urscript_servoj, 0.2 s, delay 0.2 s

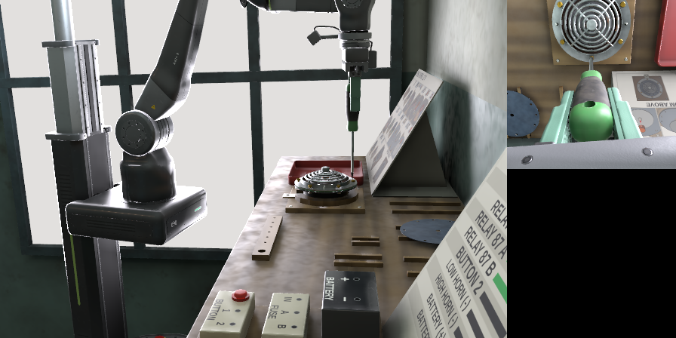R joints -3 35 59 0 86 166, 626 -36 223, 0 0 -100, -30 95 0, 31. Torso joints 424. Base. Camera 893 -1253 378, -38 90 -23, 93 38 -4
servoj([-0.0508, 0.6155, 1.0295, 0.0002, 1.5001, 2.8893])
rq_move(182)
set_torso([0.424])
set_base([0.000, 0.000, 0.0000])

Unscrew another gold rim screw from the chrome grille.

servoj([-0.0552, 0.6119, 1.0473, -0.0028, 1.4805, 2.1914])
rq_move(205)
set_base([0.000, 0.000, -0.0001])
